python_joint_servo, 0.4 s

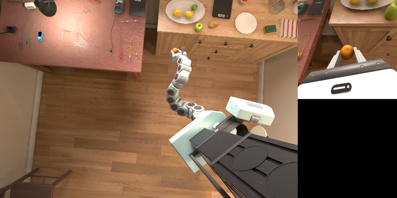R joints -59 10 -29 31 -55 -34 -34, 362 568 873, 26 57 -78, 91 -41 0, 46. Torso joints 237. Base. Camera -115 313 2251, 3 5 -100, 79 -61 0
arm.servo_j([-1.024, 0.177, -0.512, 0.540, -0.958, -0.590, -0.586])
arm.gripper.move(0.046)
torso.move(0.237)
base.move(0.000, 0.000, 0.000)

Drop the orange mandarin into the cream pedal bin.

arm.servo_j([-1.026, 0.176, -0.511, 0.539, -0.959, -0.589, -0.584])
arm.gripper.move(0.013)
base.move(0.020, -0.113, -0.133)
